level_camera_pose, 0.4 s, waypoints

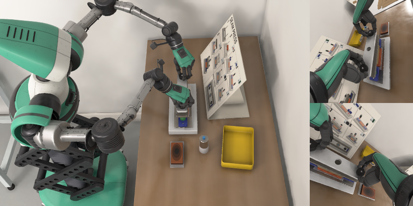R 4 1276 996, 1 100 0, 99 0 -11, 22, tips 8 28 123, 25 63 125, 6 68 125, -10 42 56, -22 42 51. L 15 1275 1164, 0 100 -1, -55 0 84, 23, tips 18 -27 124, 24 -66 126, 5 -63 125, -10 -43 56, -22 -42 51. Base. Camera 2227, -7 78 62, 100 9 0
R501819499501600500599500489022t500500500i500500500m500500500r500500500l500500500 L504819541500600499445500584023t500500500i500500500m500500500r500500500l500500500 B500500500

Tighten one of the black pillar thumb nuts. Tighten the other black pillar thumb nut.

R501819499500600500600500493007t516529489i497489496m499483493 L503819541500600500442500582008t498468487i497519494m500514494l501501501
